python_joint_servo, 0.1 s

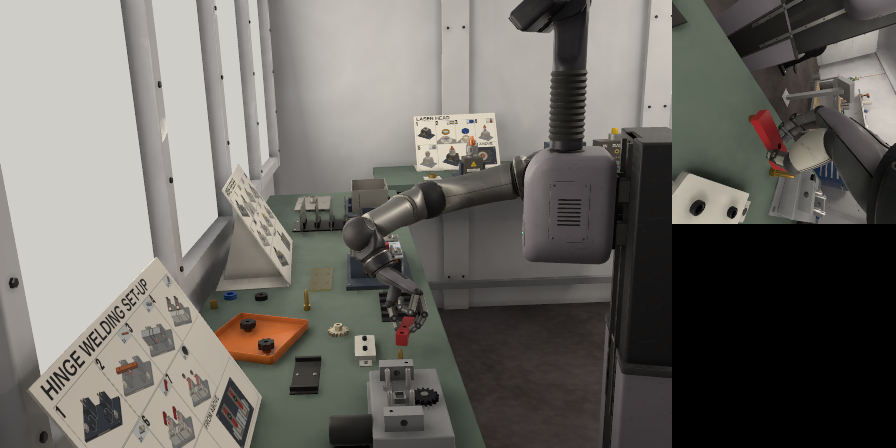R joints 77 4 93 81 -62 -81 -115, 343 183 904, 0 39 -92, -100 -1 0, 16, tips 13 26 104, 20 54 105, 6 54 104, -8 34 49. Torso joints 772. Base. Camera 135 1276 1403, 28 -93 -25, -96 -28 -5
arm.servo_j([1.336, 0.071, 1.619, 1.412, -1.080, -1.407, -2.012])
arm.gripper.move(0.016)
arm.move_thumb(0.013, 0.026, 0.104)
arm.move_index(0.020, 0.054, 0.105)
arm.move_middle(0.006, 0.054, 0.104)
arm.move_ring(-0.008, 0.034, 0.049)
torso.move(0.772)
base.move(0.000, 0.000, 0.000)

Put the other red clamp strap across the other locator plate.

arm.servo_j([1.350, 0.083, 1.627, 1.429, -1.069, -1.409, -1.994])
arm.gripper.move(0.001)
arm.move_thumb(0.017, 0.057, 0.088)
arm.move_index(0.018, 0.037, 0.098)
arm.move_middle(0.004, 0.038, 0.096)
base.move(0.000, 0.000, -0.001)
